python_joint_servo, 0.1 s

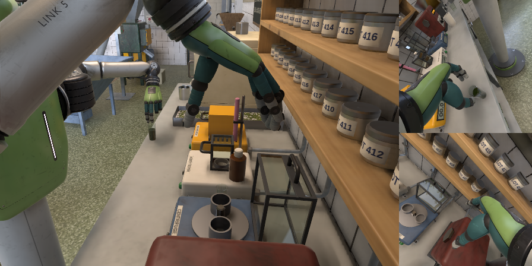R joints 104 16 -62 78 76 -94 32, 585 0 426, 0 0 -100, 88 47 0, 96, tips 15 -12 123, 21 106 124, 4 106 125, -13 107 122, -28 104 102. L joints 93 139 -95 92 124 -99 -107, 49 621 115, 1 -1 -100, -46 89 -1, 54, tips 15 -12 124, 23 -81 125, 6 -81 125, -10 -40 66, -22 -39 60. Camera 685 -358 577, -34 84 -43, 93 38 0
right.servo_j([1.821, 0.284, -1.075, 1.358, 1.323, -1.636, 0.562])
right.gripper.move(0.096)
right.move_thumb(0.015, -0.012, 0.123)
right.move_index(0.021, 0.106, 0.124)
right.move_middle(0.004, 0.106, 0.125)
right.move_ring(-0.013, 0.107, 0.122)
right.move_little(-0.028, 0.104, 0.102)
left.servo_j([1.616, 2.423, -1.657, 1.609, 2.162, -1.725, -1.870])
left.gripper.move(0.054)
left.move_thumb(0.015, -0.012, 0.124)
left.move_index(0.023, -0.081, 0.125)
left.move_middle(0.006, -0.081, 0.125)
left.move_ring(-0.010, -0.040, 0.066)
left.move_little(-0.022, -0.039, 0.060)

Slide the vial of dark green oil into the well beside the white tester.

left.servo_j([1.619, 2.421, -1.664, 1.602, 2.157, -1.722, -1.877])
left.move_little(-0.021, -0.039, 0.060)
